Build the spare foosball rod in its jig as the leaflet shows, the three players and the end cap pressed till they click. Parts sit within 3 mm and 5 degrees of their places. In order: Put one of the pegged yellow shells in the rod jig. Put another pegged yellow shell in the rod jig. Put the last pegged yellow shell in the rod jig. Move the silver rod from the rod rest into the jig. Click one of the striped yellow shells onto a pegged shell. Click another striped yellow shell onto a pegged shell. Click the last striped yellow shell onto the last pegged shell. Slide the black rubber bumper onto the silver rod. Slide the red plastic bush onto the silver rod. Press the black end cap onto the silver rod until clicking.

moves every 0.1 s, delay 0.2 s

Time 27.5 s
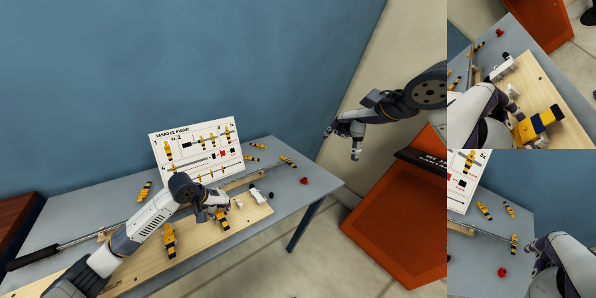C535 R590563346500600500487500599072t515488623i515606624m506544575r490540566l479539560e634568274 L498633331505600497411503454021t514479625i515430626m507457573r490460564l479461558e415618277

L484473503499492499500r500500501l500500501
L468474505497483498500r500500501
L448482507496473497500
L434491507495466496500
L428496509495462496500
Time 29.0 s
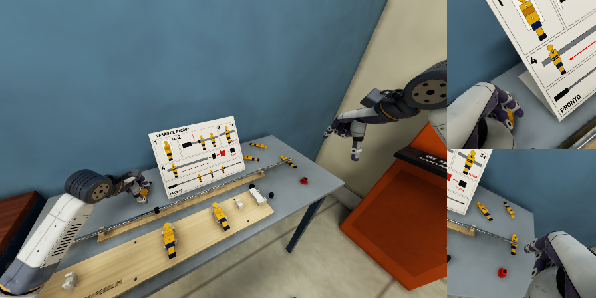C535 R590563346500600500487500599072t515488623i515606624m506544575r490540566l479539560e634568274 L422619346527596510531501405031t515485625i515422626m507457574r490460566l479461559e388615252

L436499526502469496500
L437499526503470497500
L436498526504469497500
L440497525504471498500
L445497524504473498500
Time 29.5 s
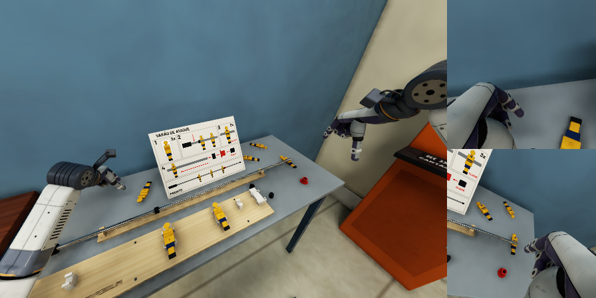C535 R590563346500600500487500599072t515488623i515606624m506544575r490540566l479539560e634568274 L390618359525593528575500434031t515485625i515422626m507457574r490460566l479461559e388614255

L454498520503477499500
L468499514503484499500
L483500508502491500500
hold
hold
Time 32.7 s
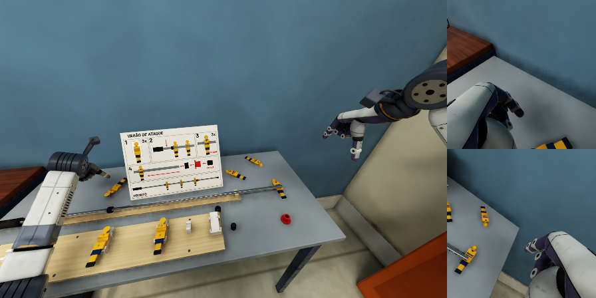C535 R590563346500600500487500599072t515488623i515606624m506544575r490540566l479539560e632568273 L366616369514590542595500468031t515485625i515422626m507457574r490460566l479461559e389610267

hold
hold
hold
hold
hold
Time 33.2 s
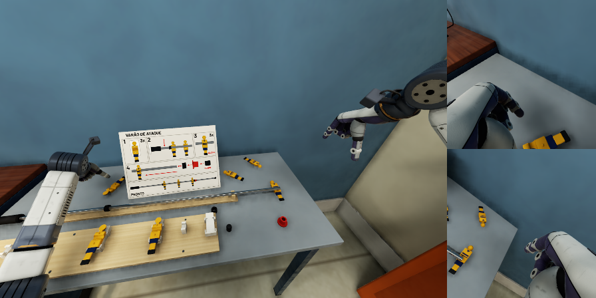C535 R590563346500600500487500599072t515488623i515606624m506544575r490540566l479539560e634568274 L366617369514590542595500468031t515485625i515422626m507457574r490460566l479461559e392610266

L501499500
hold
hold
hold
hold
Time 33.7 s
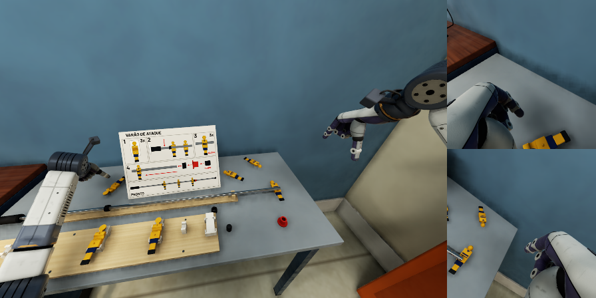C535 R590563346500600500487500599072t515488623i515606624m506544575r490540566l479539560e634568274 L366617369514590542595500468031t515485625i515422626m507457574r490460566l479461559e391610266

hold
L501511501
L502522502
L503528502
L502524502
L501515501
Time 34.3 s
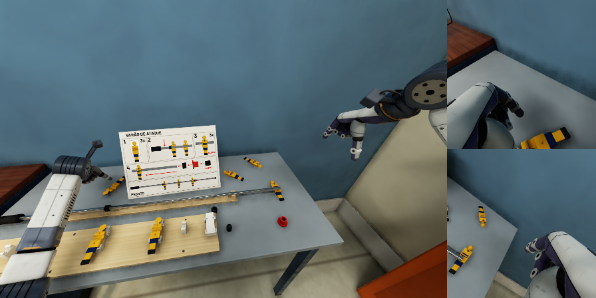C535 R590563346500600500487500599072t515488623i515606624m506544575r490540566l479539560e634568274 L367622370514590541595500468031t515485625i515422626m507457574r490460566l479461559e392611265

L500506500
hold
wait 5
L499500500
hold
hold
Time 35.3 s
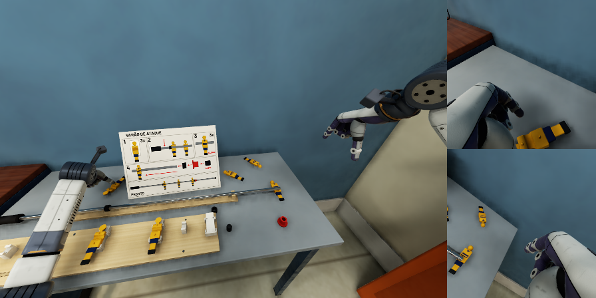C535 R590563346500600500487500599072t515488623i515606624m506544575r490540566l479539560e634568274 L367627370514590542595500468031t515485625i515422626m507457574r490460566l479461559e394613264

hold
L501515504499499500500t500498500i500501500
L502530508t501491499i501508499m500500499r500500499l500500499
L504534509500499499500t500497500i500503500m500500501r500500501l501500500
L502524506t501489498i501510498m500500499r500500499l500500499
L502513503t499502500i499498500m500500501r500500501l500500501
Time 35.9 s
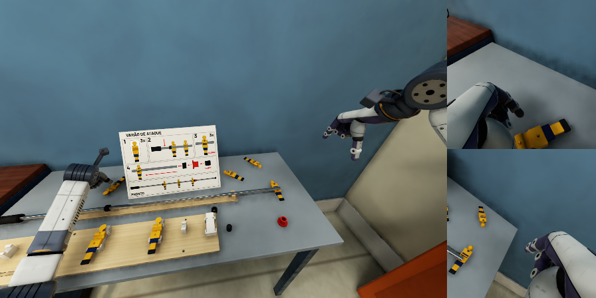C535 R590563346500600500487500599072t515488623i515606624m506544575r490540566l479539560e634568274 L367632372514590541595500469027t515483625i515424625m507457574r490460566l478461559e395614265

L500506500t500503500
L500501500
hold
Lt500495500i500504500
L500500500
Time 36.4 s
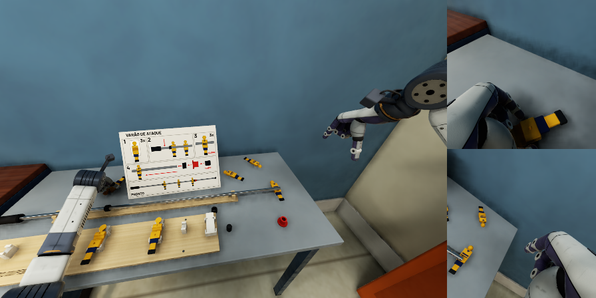C535 R590563346500600500487500599072t515488623i515606624m506544575r490540566l479539560e634568274 L368639373514590541595499469024t515480624i515426625m507457574r490460566l478461560e397616265

L500500500t500495500i500504500
Lt500499500i500501500
Lt500491498i501509498m500500498r500500498l500500499
Lt500499500i500502500m499500500r499500500
Lt501489498i502510498m500500499r500500499
Lt502478494i503521494m500500497r500500497l501499497
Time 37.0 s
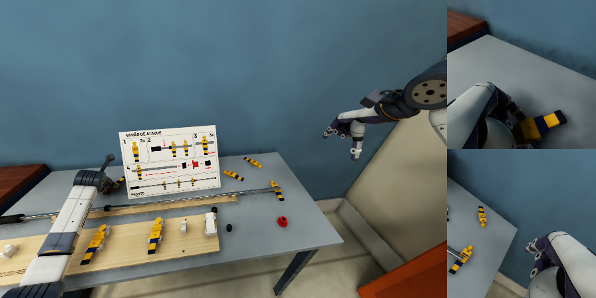C535 R590563346500600500487500599072t515488623i515606624m506544575r490540566l479539560e634568274 L368639373514590541595499469017t515475624i515430625m507457574r490460566l478461560e397616265

L500499500t503473491i504526491
L500493500t502478493i502522493m500500497r500500497
L500485501t502481494i502519494m500500497r500500497l501500498
L500474501t502484496i501516496m500500497l500500498
L500467500t501488497i501513497m500500497r500500497l500500498e493489507
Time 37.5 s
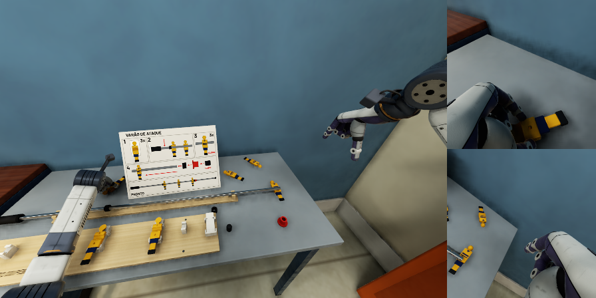C535 R590563346500600500487500599072t515488623i515606624m506544575r490540566l479539560e634568274 L368639373514590541595499469014t515473624i516432625m506457570r490460562l479460556e397616265

L500468500t501491498i501510498m500500497r500499497l500500498e492488507
L500473500t501494499i501507499m500500497l500499498
L500485500499500500500t501496499i501505499m500499498
Lt500497499i500504499r499498499
L500500500t500498499i500503499m500500502r500499501l500500501
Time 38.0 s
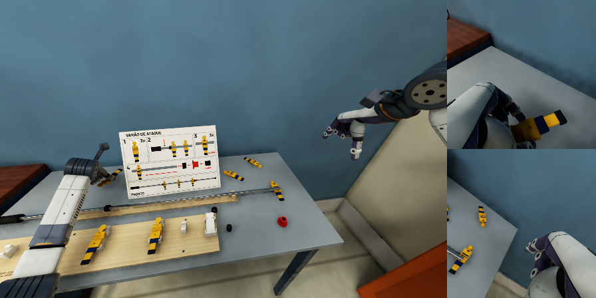C535 R590563346500600500487500599072t515488623i515606624m506544575r490540566l479539560e634568274 L368625373514590541595500469015t515474624i515431625m506457565r490459558l479460553e395612268

Lm500500503r500500502l500500502
Lt501493499i501506499
L499497492t501488498i502511498l501500500
L499493478t501483496i502517496m500500498r500499499
L499487461500501500500t501485496i502516496m500500497r500499498l500499498
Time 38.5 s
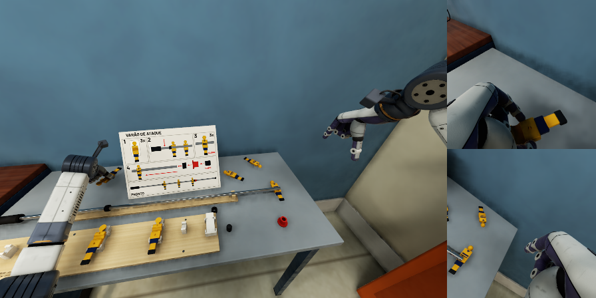C535 R590563346500600500487500599072t515488623i515606624m506544575r490540566l479539560e634568274 L368623373514590541595499469017t515475624i515431625m506456567r490459559l478459554e394611268

L502482446500504500500t500488497i501512497r500499497
L509481439500510500500t500491498i501509498m500499498l500499498
L519483438499517499500t500494499i501506499
L532488446498526499500t501495499i501505499m500500501e482501445
L545492457498533499500t500497499i500504499m500501502r500500502l500501502
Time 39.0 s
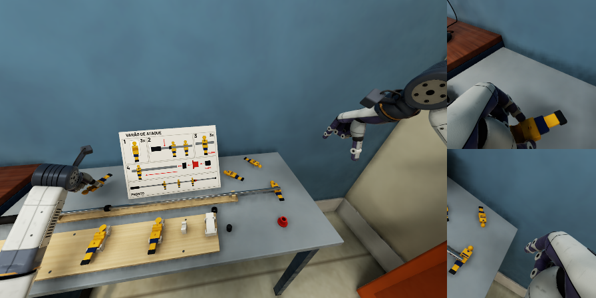C535 R590563346500600500487500599072t515488623i515606624m506544575r490540566l479539560e634568274 L369617354516590541593500464015t515474624i515432625m506456564r490458557l478458552e388615252

L556498469498539499500i500503499m500501503r500501503
L564502480498543499500t500498500i500502500m500501504r500501504l501502503
L569505487498545499500t501496499i501504499l501501503
L570506491498545499500t501492499i501508499m500500501l501500501
L570507493498545499500m500499498r499500498l500499499
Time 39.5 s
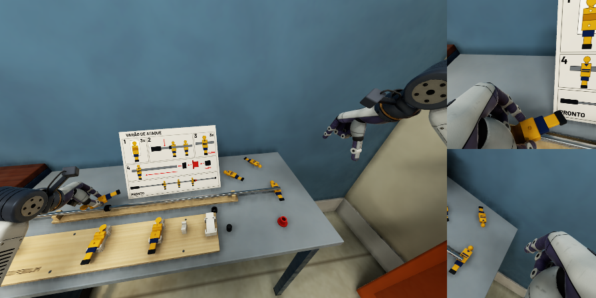C535 R590563346500600500487500599072t515488623i515606624m506544575r490540566l479539560e634568274 L392614334534591524561498420016t515475624i515431625m507456567r490459560l478459554e382615233

L570507495498545500500
L573507497498545500500t500495499i501506499r500499498l500500498
L575506497498545500500t500496499i501504499e517505545
L577507497499545500500t500497499i501503499m500500501r500500501l500500501e525507551
L578507497499545501500t500498499i500502499m500500502r500501502l500501502e532506554
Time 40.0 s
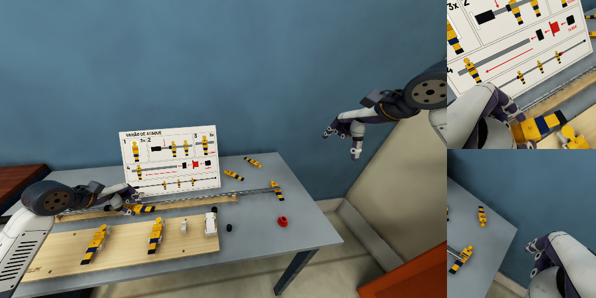C535 R590563346500600500487500599072t515488623i515606624m506544575r490540566l479539560e634568274 L427618329539592491489494401016t516474624i515431626m507456566r490458559l479459554e383614241

L576507496499544501500t500498500m500501503r500501503l500501503e537503555
L575506495500545501500t500496499i500504499m500501503
L572506495500544501500t501492499i501508499m500500501
L569505496500542501500t500489498i501510498m500499498r500499498l501499498
L560505496500535501500i501510498m500500497
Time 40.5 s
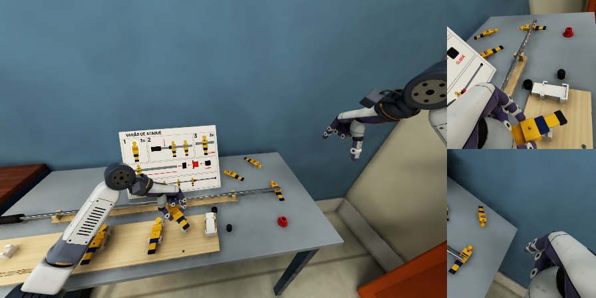C535 R590563346500600500487500599072t515488623i515606624m506544575r490540566l479539560e634568274 L463621325519592465424491436016t515475624i515431625m507457569r490459562l478460556e399616267

L546505496501527501500t500492498i501508498m500500497r500500497l501499498e531487531
L529504497501517501500t501495499i501506499m500500497r500499497l500499498e516487520
Lt501496499i501505499m500499499r500500499l500500499e505492509
L502500499t500497499i500504499m500500501r500500501l500500501
L499500500500500499500i500503499m500500503r500501502l500501502
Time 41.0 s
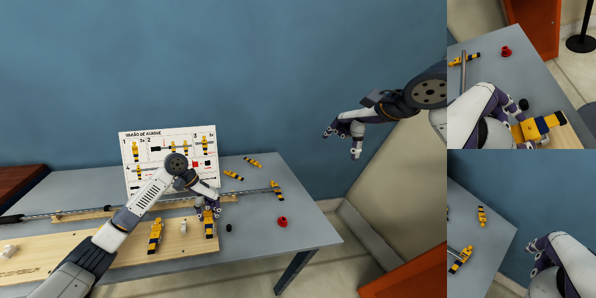C535 R590563346500600500487500599072t515488623i515606624m506544575r490540566l479539560e634568274 L489624323495592461402489486015t515474624i515431625m507456566r490458559l479459553e417610286

L500500500t500498500i500502500m500500504r500501503l500501502
Lt501496499i501504499l500501502
L500501499t501492499i501508499m500500501r500500501l500500501
L500508497500499500500m500500498r500499498l500499499
L500515495499498499500m500500497l500499498
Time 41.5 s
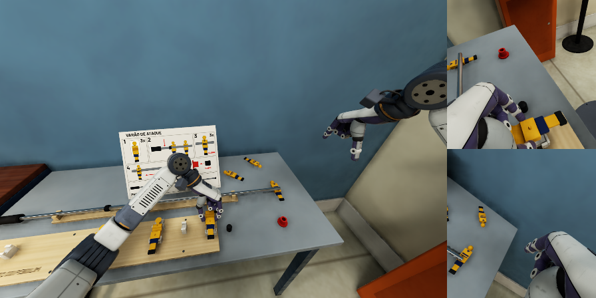C535 R590563346500600500487500599072t515488623i515606624m506544575r490540566l479539560e634568274 L489624323495592461401490487017t515475624i515431625m507456569r490459561l479460555e418610286

L500517495t500495499i500505499
L500514497t500496499i500504499
L502509498t500497499i500503499m500500501r500500501l501500501
L503505498500500499500t500498499m500500503r500501502l501501502
L500503499497500494500i500502500
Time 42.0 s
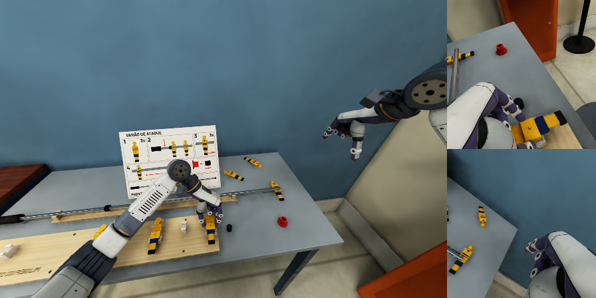C535 R590563346500600500487500599072t515488623i515606624m506544575r490540566l479539560e634568274 L489629321497592460401490486016t515474625i515431626m507456566r490458559l478459554e417613283

L497504500495500489500m500500503r500501502l500501502
L497504500495499490500t501493499i501504499
L499502500i501506499m499500500r499500500l500499500
Lt501496500i501505499m500500499l500499499
Lt502495499m500500498r500499498
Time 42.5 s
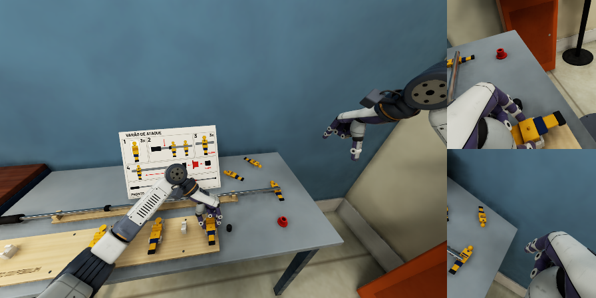C535 R590563346500600500487500599072t515488623i515606624m506544575r490540566l479539560e634568274 L490632321505590456401499486017t514475624i515431626m507456570r490459562l479461556e416616280

Lt502495499l500500499
R493504501t500511501i500489501 L500501499t501498500i500502500m499500500r500500499
R481512502 Lt499500500i500499500m500500501r500501501l500500501
R465522505t500513501i500486501 Lt500502500i500498500l500500501
R453530506t500512500i500487500 Lt500504500i500496500
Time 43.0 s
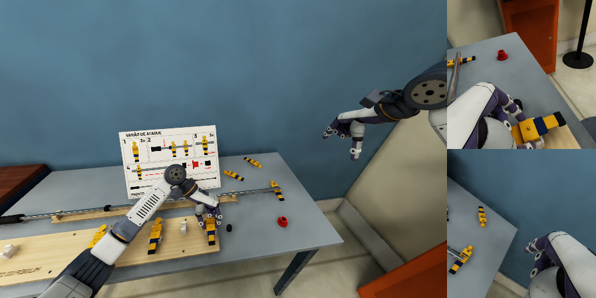C535 R589563346500600500487500599067t515491624i515602625m506544575r490540566l479539560e634568274 L490632321508589455401501485016t515475624i515431625m506456568r490459561l479460555e416616280

R445534507t500513500i500487500 L500495503t501509500i500491500m500500502r500500501l500500501
R443535507t500504500i500499500 L499486508t501509500m500500503r500500502l500500502
R442536506t500510500i500491500m500500498r500501499l500500499 L489478512501497500500t500505500m500500504l501501503
R441539506t500504500i500497500m500500499r500501500 L473476515503492501500i500499500r500500502
R440540505 L454481512504485501500r500500502
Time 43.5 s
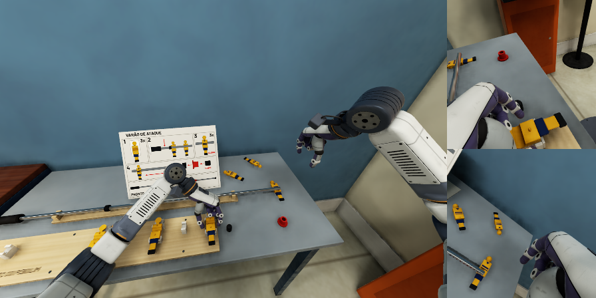C535 R567577349500600500487500599039t515510624i515583625m506544575r490540566l479539560e626577286 L490630322507589455401501485029t515483624i515423626m507456571r490460563l478460557e417615281

R438539505t500507499i500492499r500500499 L439488507506479502500r500500502
R439538505t500501500i499500500m500500501r500499500l500500501 L430495503507475503500
R442537506t500499500i500502500 L428497503507475503500
R443538507r500500501 L428498505506475504500
R441537507 L429499506506475505500m500500501
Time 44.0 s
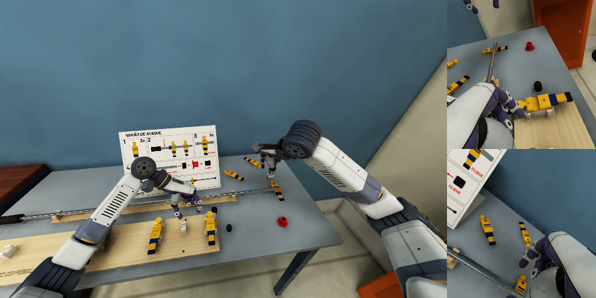C535 R537596351500600500487500599027t515518624i515575625m506544574r490540565l478539559e607590300 L468622327516593466409500460031t515485624i515422626m507456574r490460566l479461559e400612272

R441536507 L429499506506474505500
R443535507 L428498504506474506500
R452531506 L429498504505475506500
R464524504 L430499504504475507500
R478514502 L431501505503475507500
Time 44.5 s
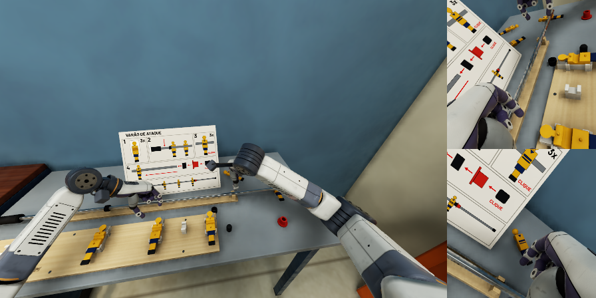C535 R509615355500600500487500599032t515514624i515579625m506544574r490540566l478539560e585601308 L432621330520597484435501424031t515485624i515422626m507456574r490460566l479461559e381607251

R490507500 L429501505503474508500e486486472
L429500505503474508500
L429499505502474508500
L431499505501475508500
L434499504501476508500
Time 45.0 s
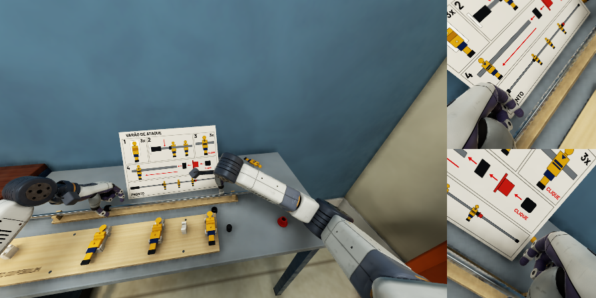C535 R498622356500600500487500599032t515514624i515579625m506544574r490540566l478539560e576604309 L397622333512599497473500404031t515485624i515422626m507456575r490460566l479461559e372600235

L445500503500479507500
L458500503500484505500
L475500503500490503500
L489501502500495502500
hold
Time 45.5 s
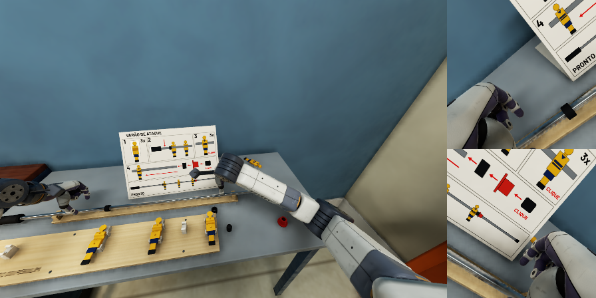C535 R498622356500600500487500599032t515514624i515579625m506544574r490540566l478539560e576604309 L367621335502600500510500401031t515485624i515422626m507456575r490460566l479461559e369594232

hold
hold
hold
R500515499500499500500t500506500i500495500e505504497 L499516502t500495500i500505500
R501529498e508509492 L498531504499501500500t501491499i501509499m500500499r500500499
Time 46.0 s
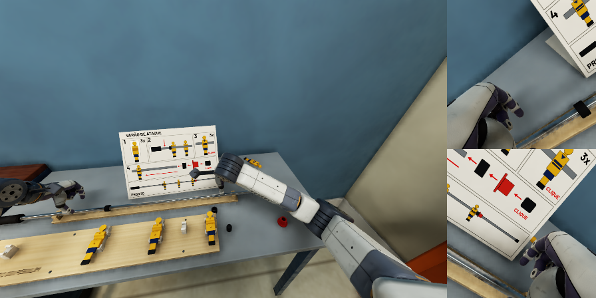C535 R498622356500600500487500599032t515514624i515579625m506544574r490540566l478539560e576604309 L364621336500600500514500401031t515485624i515422626m507456575r490460566l479461559e368594232

R501532498i500495500 L499535503t500496500i500504500m499500500r500500501
R500522499t500504500i500496500r500500499l501500499 L500524502t501489498i501511498m500500499r500500499l500500499
R500513499t501514497i501486497m500500497r500500497l501500498 L500514500t500501500i500498500m500500501r500500501l500500501
R501507500t500505499i500495499m500500499r500500499l500500499 L501507499l500500501
Rt499496501i499504501m500500501r500500501l500500501 Li499495501
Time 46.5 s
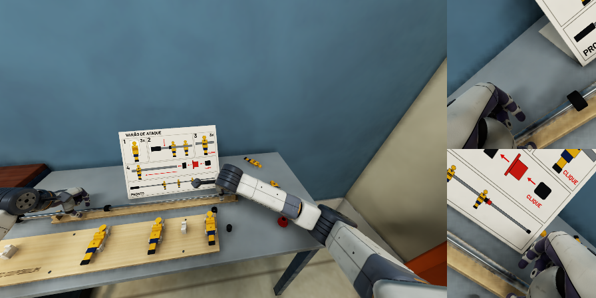C535 R498632355500600500486500599021t515522624i515572625m506544574r490540566l479539560e578607306 L363633337500600499514499401016t515475623i516432625m506456574r490460565l479461559e371598232

Rt499492502i499508502l500500501 L501501500
R500500500 Lm500500499
Rt500512500i500488500 Lt500488500i500511500
Rt500514500 L500501500i500512500
Rt501507500i501488500 Lt500489500i501512500
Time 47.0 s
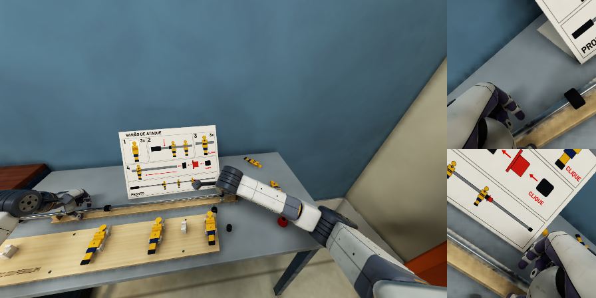C535 R498633355500600500486500599022t515521625i515573626m506544574r490540566l479539560e578608305 L364634337500600500514500401022t515479624i515427625m506456574r490460566l479461560e371599232

R500501500t501505500 Lt500497500
Rt501508497i501492497m500500499r500500499l500500499 Lt500498500
Rt502518494i503483494m500500497r500500497l500500497 Lt500498499i500504498r500500499l500500499
Rl501500497 Lt501488496i502513495m500500498r500500497l500500498
Rt502518494i503483493m500500497r500500497 Lt502480492i504520491m500500497l500500497
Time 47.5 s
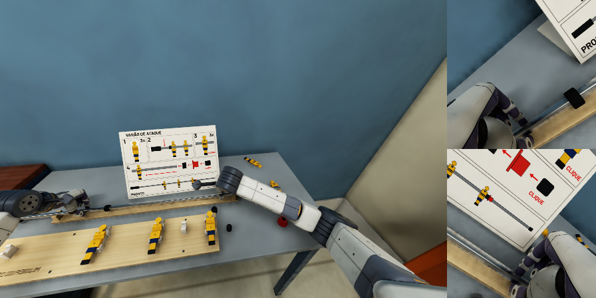C535 R498634355500600500486500599002t515534624i516558625m506544574r490540565l479539559e578608305 L364634337500600500514500401004t515467624i516441626m506456574r490460566l479461560e371599232

Ri502483493m500500497r500500497l501501498 Lt503473488i505526487m500500497r500500497
Rt501516495i502485494m500500497l501500498 Lt503472487i503528485m500500497r500500497l501499497
Rt501514495i502488495m500500497r500500497l500500498 Lt503472487i501529484m500500497r500500497
Rt501513496i502489496m500500497r500500497l500500498 Lm500500497r500500497l501499498
Rt501512496i501490496m500500497l500500498 Lt505475489i505526487m500500497r500500497l500500498
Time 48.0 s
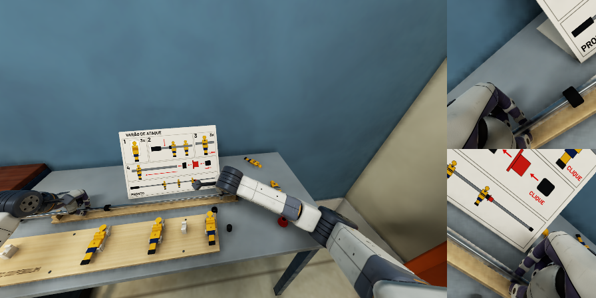C535 R498634355500600500486500599001t515534624i516557625m506544569r491540561l479539555e579608305 L364635337500600499514499401000t515463623i517445624m506456570r490460562l479460556e371599232

Ri501489496m500500497r499501498l500501498 Lt505477490i504522489m500500497l500500498
Rm500500497 Lt504480492i503519491m500500497r500499497l500500498
Rt501513496i502488496m500500497r500501498l500501499 Lt504483494i503516493m500500497l500499498
Rt501514495i502487495m500501498r500501499l500501499 Lt504485495i502514494
Rr500501499 L500497499t502487496i500513495m500499498r499499499
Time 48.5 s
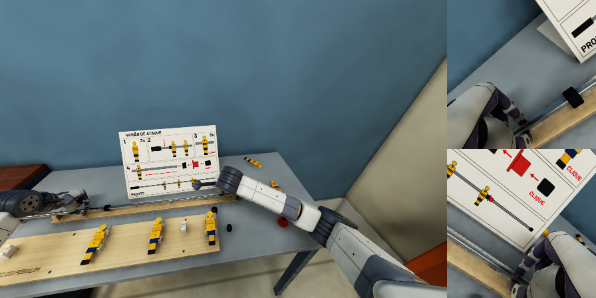C535 R498634355500600500486500599002t515534624i516558625m506544564r490541558l479540552e579608305 L364635337500600499514499401000t515464623i518445624m507456565r490459558l479460552e371599232

R501499499t501513496r500501499l500501499 L500496499t503488496i501511496l500499499
Rt501514495i502486495r500501499 Lr500499499
Rt501516495i502485495r500502499 Lt503489497i501510496r500498499
Lt503490497
Li501509496
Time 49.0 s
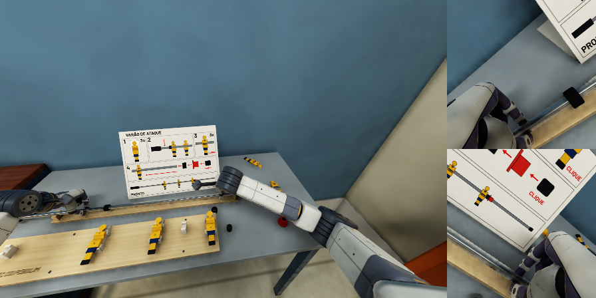C535 R498633355500600500486500599002t515535624i516558625m506545563r490542556l478542551e579608305 L364634337500600500514500401000t516465623i517445625m507455563r490458556l478458551e371599232

R501498500t501512496i502489496 L500497499
R501490500t501509497i502491497 L500489499
R501481498t500507498i501493498 L500480498t502487495i502512495
R502474490i501494498r499500500 L501474490t503484494i503515494
R505474479m500500501r499499501l500500501 L504473479t503483494i503516494
R507481466t500507498 L506482466t503483494i503517493
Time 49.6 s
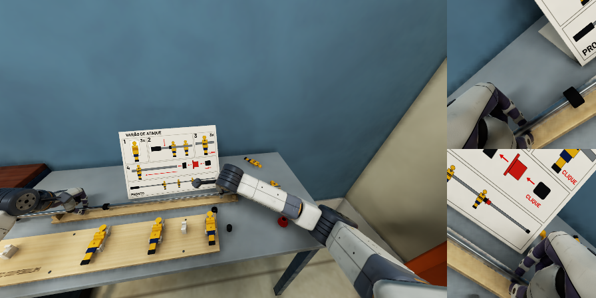C535 R499631355500600500486500599002t516534624i516558625m506545563r490543556l478542551e578607306 L364632336500600500513500401000t516465624i516445624m507455563r490457556l478458551e370598232

R509491457e510504493 L507491457t502482493i502518492e497490457
R510497453t500508497i501492497e511506491 L509498452t501484494i501516493e504501454
R510498454t500510497i501491497 L510499452t501486495i501515494
R509501460t500511496i501490496m500500499 L508500459t502488496i502513495
R507503469t500516495i502486495 L506501467t502489497i502512496
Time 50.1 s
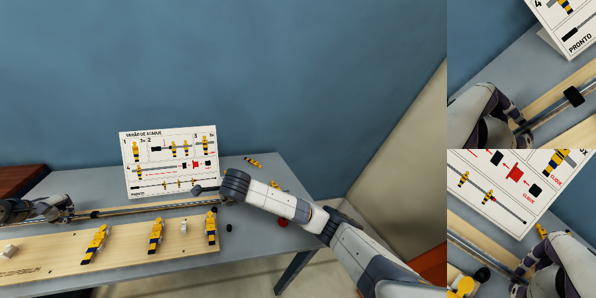C535 R502623339500600501486499599003t516534624i516558625m506545564r489542557l478542552e582607305 L366624321500600500513500401000t516464623i516445624m507455563r490457556l478458551e368593216

R504503482t501518494i503484494r500501499l501500499 L503501481t502490497i502511496
R502502493t501519493i503482493 L500501492t501491497i501509496
Lt501493498i501507498
Rt500517494i502484493 Lt501494498i501505498
Rt501516494i503485494 Lt500493498i501507498
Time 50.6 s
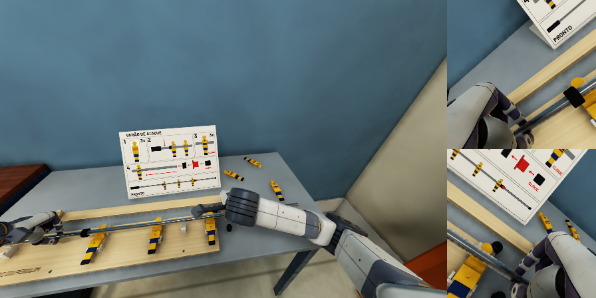C535 R504623326500600500486499599001t516535624i517558625m506545563r490543556l478542551e584610301 L369624308500600500514500401000t516465624i516445625m507455563r490457556l478458551e374598204

R500502499t500515495 L500500498t500494499i501506498
R499507498 L498503497
R497511497 L497507497t500495498m500500501r500500501l500500501
R496511498 L497508498t499497499i500504499m500500502r500501501l500501501
R497510498 L498508498t499498499i500503499m500501503r500501502l501501502
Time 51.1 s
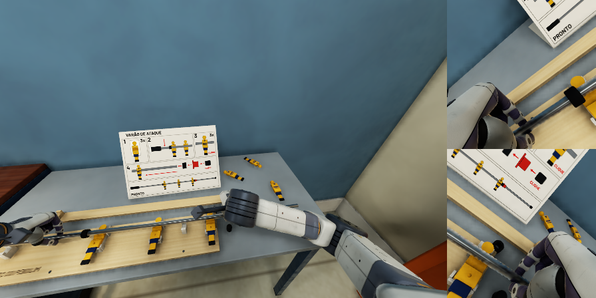C535 R504625326500600500486500599001t516535624i517558625m506545563r490543556l478542551e584611301 L369625307500600500513500401000t517465624i516444625m507455563r490457556l478458551e374599204

R499511499 L499508499t499498499i500502499m500501503r500501503l501501502
R500511500 L500509499t499499499m500501503r500501503l501501503
R501510501 L501509500t500498499m500500503r500501503
R501508500 L501507500t500493498i501507498
Lt501489497i502513495m500499500r500500499
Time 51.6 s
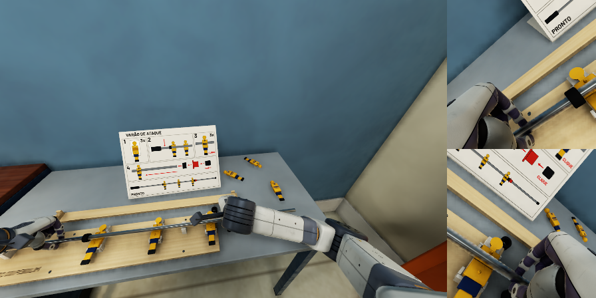C535 R503630325500600500486500599001t516535624i517558625m506545563r490543556l478542551e584613298 L368630306500600500514500401003t516467624i516442625m507456566r490458559l479459554e375600203

Lt501484495i503519493m500499498r500499498l500499498
Lt502484495i504520492m500500497r500499497
Lm500500497l500499498
R500501499t500512496i501488496 L500502499t501488496i502515494r500500498
R500502499t500505499i500495499 Lt499496499i498507498m500500501r500500501
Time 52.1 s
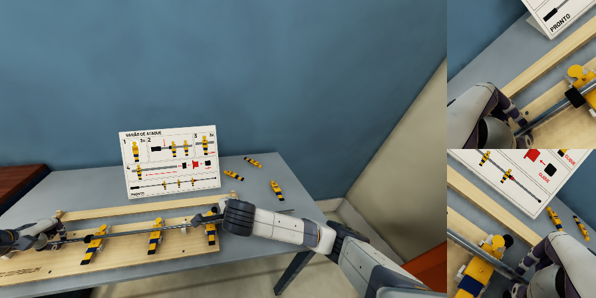C535 R503632325500600500486500599001t516535624i517558625m506545563r490543556l478542551e585614298 L368632307500600500514500401001t516465624i516442626m507455566r490458559l479459553e376601203

Rt500499500i500501500 Lt499501500i498499500l500500501
Rt500497500i500502500 Lt499503500i499497500
R500498500t500494500i500504500 L500500499t500505500i499496500
R500490500t500485500i500515500m500500502r500500503l500499501 L500491499t500515500i499484499m500501503r500501503l500500502
R502482501500499500500t500495500i499505500m500497504r500500504l501498505e499491509 L501480499t500504500i499494499m500501505r500501504
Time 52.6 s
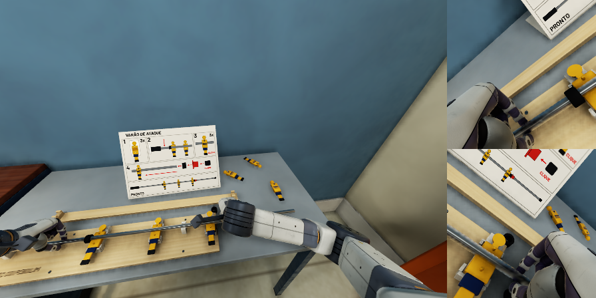C535 R503633325500600500486500599003t515535624i516560625m506545563r490543556l478542551e585614297 L368632306500600500514500401004t516466624i516440626m507456566r490458559l478459553e376601202

R510476507500493500500t500487500i499513500m500499506r500499504l500499504 L501464497t500512500i500487499m500500505r500501504l501502503
R521475515500485500500t500490500i499510500m500500506r500498506l501498504 L501452493t500510500i500491500m499500504r500501503l501502503
R536484525500475500500m500500506l501498503 L502444488r500500502l500502503
R547495531500466500500m500500505r500500502l501499503 L504445484m500500502r500500502l500500502
R554503536499462500500r500500502 L504453485l500500502
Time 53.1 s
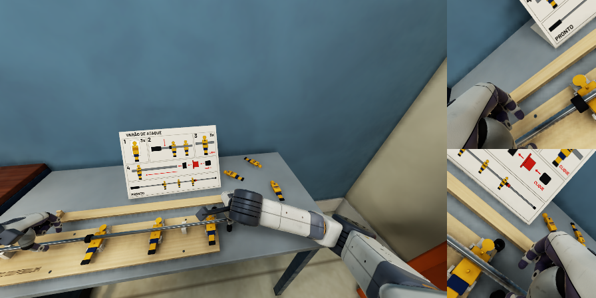C535 R507625328500600500477500597026t515519624i515576626m506544569r490542561l478540555e590608300 L368620305500600500514500401026t515481624i515424625m506456572r490459564l479460557e374598203

R555504538499461501500l500500501 L503465489m500500501
R554504539500462501500m500500501l500500501e542462477 L501481494
R552504539500463501500r500499501l500500501e527470487
R550504538500464501500
R549505537500464501500
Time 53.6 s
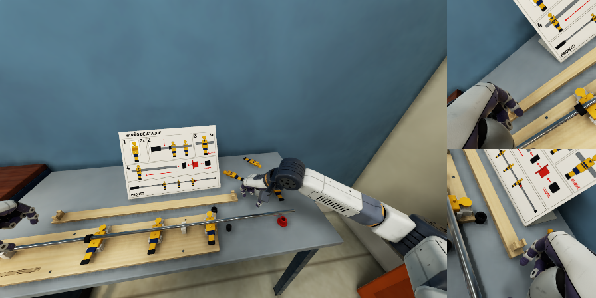C535 R528624343501600499429502571032t515515624i515579626m506544574r490541565l479538558e618591288 L369600299500600500514500401032t515486624i515421625m506457574r490459566l479461559e371594205

R548505536501465501500
R546505535500465501500
R540503531500469500500 L500500500
R531502525500475500500
R520501515500484500500
